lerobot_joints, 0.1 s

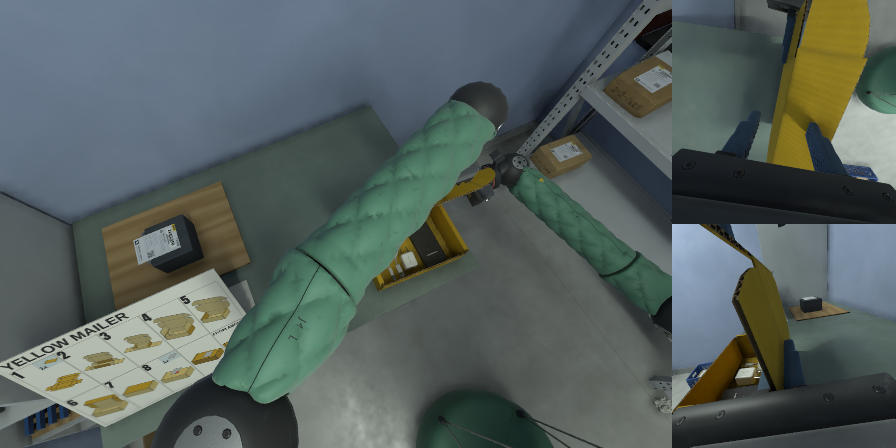R joints 28 17 -24 77 -67 68 -88, 850 -37 938, 6 100 0, 99 -6 9, 3. L joints 90 29 -95 93 85 -82 -29, 836 37 1084, 7 -1 -100, -100 7 -7, 57. Torso joints 805. Base. Camera 598 350 1655, 37 -13 -92, -40 -91 -3
{"right_j1.pos": 28.5, "right_j2.pos": 16.9, "right_j3.pos": -23.8, "right_j4.pos": 76.9, "right_j5.pos": -67.4, "right_j6.pos": 68.3, "right_j7.pos": -87.5, "right_grip.pos": 3, "left_j1.pos": 89.7, "left_j2.pos": 28.8, "left_j3.pos": -95.5, "left_j4.pos": 93.3, "left_j5.pos": 85.2, "left_j6.pos": -82.1, "left_j7.pos": -28.8, "left_grip.pos": 52, "t1.pos": 805.5, "forward.pos": 0.0, "left.pos": 0.0, "turn_left.pos": 0.0}

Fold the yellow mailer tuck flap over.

{"right_j1.pos": 28.5, "right_j2.pos": 17.0, "right_j3.pos": -23.8, "right_j4.pos": 77.0, "right_j5.pos": -67.5, "right_j6.pos": 67.8, "right_j7.pos": -86.3, "right_grip.pos": 0, "left_j1.pos": 89.5, "left_j2.pos": 28.9, "left_j3.pos": -95.7, "left_j4.pos": 93.4, "left_j5.pos": 85.1, "left_j6.pos": -82.1, "left_j7.pos": -28.9, "left_grip.pos": 52, "t1.pos": 805.4, "forward.pos": 0.1, "left.pos": 0.0, "turn_left.pos": 0.0}
